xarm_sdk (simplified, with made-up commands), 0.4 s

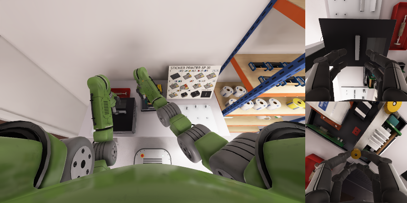R 558 75 113, 0 0 -100, -77 -64 0, 20, tips 18 -18 146, 18 18 146, -18 7 146, -18 -5 146. L 408 253 202, 0 0 -100, 100 0 0, 46, tips 18 31 147, 18 -31 147, -18 -31 146, -18 31 147. Base. Head 0 60. Camera 100 1 827, 50 0 -87, 0 -100 0
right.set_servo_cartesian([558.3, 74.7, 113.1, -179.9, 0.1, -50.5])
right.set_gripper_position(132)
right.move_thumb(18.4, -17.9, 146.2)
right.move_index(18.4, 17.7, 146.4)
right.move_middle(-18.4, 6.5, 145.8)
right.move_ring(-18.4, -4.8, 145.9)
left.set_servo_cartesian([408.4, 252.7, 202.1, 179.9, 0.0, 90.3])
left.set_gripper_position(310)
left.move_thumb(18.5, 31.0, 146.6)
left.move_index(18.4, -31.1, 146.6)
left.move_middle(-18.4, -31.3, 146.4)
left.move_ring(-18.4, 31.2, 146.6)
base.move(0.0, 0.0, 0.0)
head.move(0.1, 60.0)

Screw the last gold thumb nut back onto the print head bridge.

right.set_servo_cartesian([563.5, 77.1, 113.2, -180.0, 0.0, -68.3])
right.set_gripper_position(34)
right.move_thumb(18.5, -10.7, 143.7)
right.move_index(18.4, 6.2, 141.6)
right.move_middle(-18.4, -3.8, 140.8)
right.move_ring(-18.4, 6.7, 140.4)
left.set_servo_cartesian([408.7, 253.2, 201.8, 179.9, 0.0, 90.2])
left.set_gripper_position(312)
left.move_thumb(18.5, 30.3, 146.5)
left.move_index(18.4, -30.6, 146.0)
left.move_middle(-18.4, -31.6, 146.4)
left.move_ring(-18.4, 31.6, 146.5)
base.move(-0.1, 0.1, 0.0)
